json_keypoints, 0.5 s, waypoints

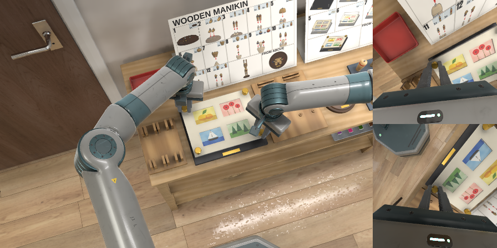R 559 -156 59, 0 1 -100, 87 49 0, 21. L 713 61 59, 0 0 -100, -35 -94 0, 21. Base. Camera 218 136 1233, 35 -5 -94, -28 -96 -5
{"right": {"points": [559.0, -156.5, 178.9, 540.7, -165.9, 58.9, 576.6, -145.8, 58.9]}, "left": {"points": [713.1, 60.7, 178.7, 706.3, 41.7, 58.7, 720.7, 80.0, 58.8]}, "base": [0.0, 0.0, 0.000]}

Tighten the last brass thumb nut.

{"right": {"points": [558.3, -156.5, 178.8, 551.5, -148.8, 58.9, 565.8, -162.8, 58.8]}, "left": {"points": [713.3, 60.1, 178.6, 703.4, 60.9, 58.6, 723.4, 59.5, 58.6]}, "base": [0.0, -0.1, 0.000]}
